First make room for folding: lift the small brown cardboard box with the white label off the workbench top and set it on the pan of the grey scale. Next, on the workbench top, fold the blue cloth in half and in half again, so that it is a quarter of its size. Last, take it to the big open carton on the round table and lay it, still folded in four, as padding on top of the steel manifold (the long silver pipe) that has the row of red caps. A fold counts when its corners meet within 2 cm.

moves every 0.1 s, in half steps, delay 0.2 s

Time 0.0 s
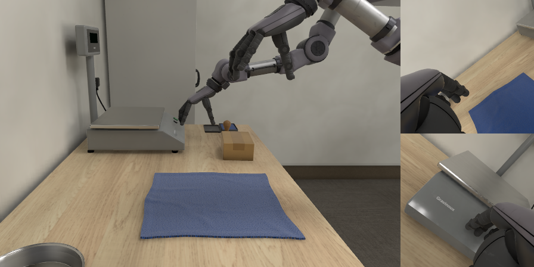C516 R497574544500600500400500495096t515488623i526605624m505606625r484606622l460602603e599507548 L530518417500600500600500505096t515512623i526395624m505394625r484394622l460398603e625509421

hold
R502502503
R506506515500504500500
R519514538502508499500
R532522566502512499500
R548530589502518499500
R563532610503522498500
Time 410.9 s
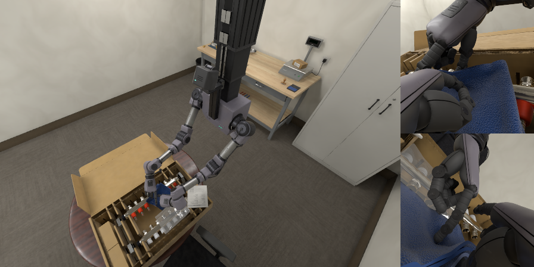C549 R417802368480593469536478409034t518540623i529635606m505544574r489540566l473538560e472746458 L443809365494593535599509493000t533422595i526390622m505460564r489463559l473464555e527755399

L492500512500508500500
L492500510500506500500
L494502508500506498500
Rt500501500 L496504506i500500499
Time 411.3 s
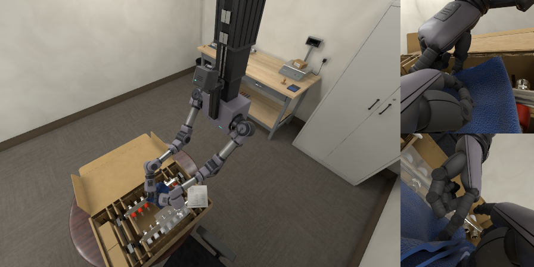C549 R417802368480593469536478409035t518539623i529635606m505544574r489540566l473538560e472746458 L441808368496593536599509488000t533422595i526390622m505460564r489463559l473464555e525753399

Rt501502500
Rt501503499
Rt501503499 Li500499500
Rt500503499
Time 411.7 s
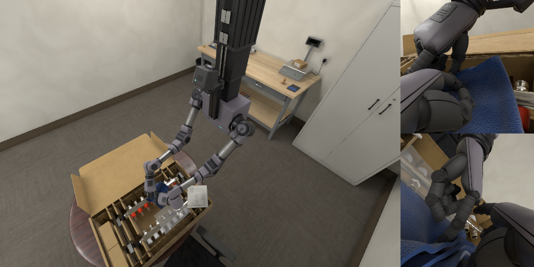C549 R417802368480593469536478409035t518539623i529635606m505544574r489540566l473538560e472746458 L440808368497593536599509485000t533422595i526391621m505460564r489463559l473464555e524752398

Rt500503499
hold
Rt500501500
Li500500501
Rt500499500
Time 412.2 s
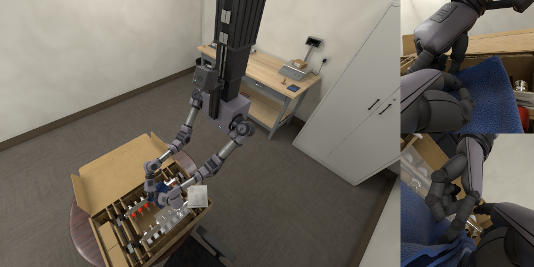C549 R417802368480593469536478409031t519543622i529635606m505544574r489540566l473538560e472746458 L440808369497593536598509485000t533422595i526390621m505460564r489463559l473464555e524752398

Rt500498501
hold
Rt500498501
Rt500498501
Rt500497501
R498504502
R494510502498502502500t500497501 Li500501499
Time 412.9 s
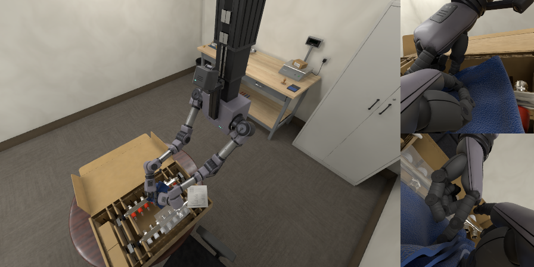C549 R417802368480593469536478409034t519540623i529635606m505544574r489540566l473538560e472746458 L440808369497593536598509485000t533422595i526390622m505460564r489463559l473464555e524752398

R494514502t500498500
R496514502500500500500t500501500
R500510500t500503499
R500508500t501505499 Li500501501
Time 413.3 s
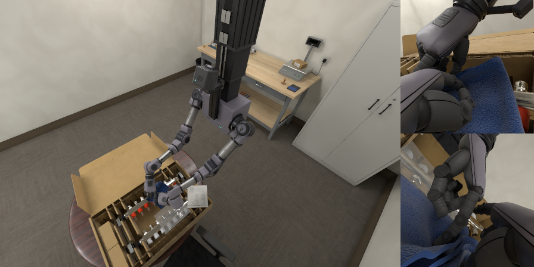C549 R416804368479593469535477409037t518537624i529635606m505544574r489540566l473538560e472746458 L440808369497593536598509485000t533422595i527390620m505460564r489463559l473464555e524752398

R502508502
Rt501504499
Li500501501
R500504500
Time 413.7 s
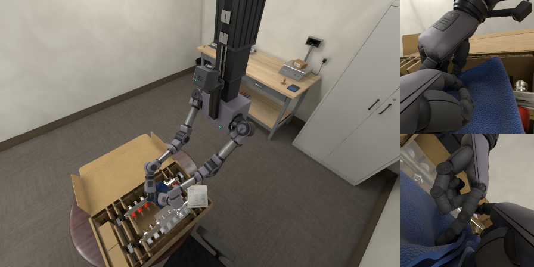C549 R416805368479593469535477409032t519542623i529635606m505544574r489540566l473538560e471745458 L440808369497593536598509485000t533422595i526390621m505460564r489463559l473464555e524752398

Rt501500500
Rt500499500
Rt500498500
hold
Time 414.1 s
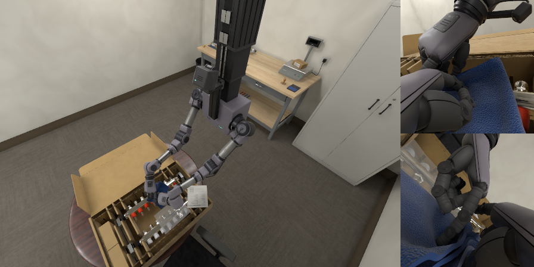C549 R415805368479593469535478409030t519544622i529635606m505544574r489540566l473538560e470745458 L440808369497593536598509485000t533422595i526390621m505460564r489463559l473464555e524752398

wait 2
R502504502t500498501
L502502502
Rt500497501 L504502500
L504502496
L506502492
L508502490
L510504488i500502500
